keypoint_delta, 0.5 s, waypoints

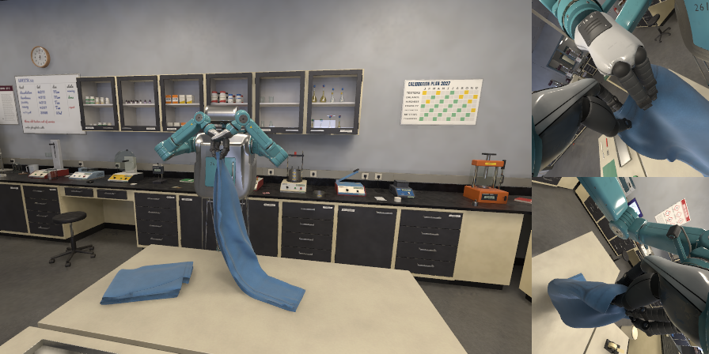R -222 121 1269, 3 96 -28, 98 -8 -18, 1, tips 15 36 125, 22 52 126, 5 53 127. L -232 119 1209, -10 99 -11, 98 8 -18, 1, tips 15 -34 124, 23 -50 126, 7 -50 126. Base. Camera 778, 0 18 98, 100 -1 0

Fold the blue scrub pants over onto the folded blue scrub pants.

R500451500503499499494500500t504533485i497479490m500487493 L498451500499500500508501498t503471488i496520490m497512493 B500500500
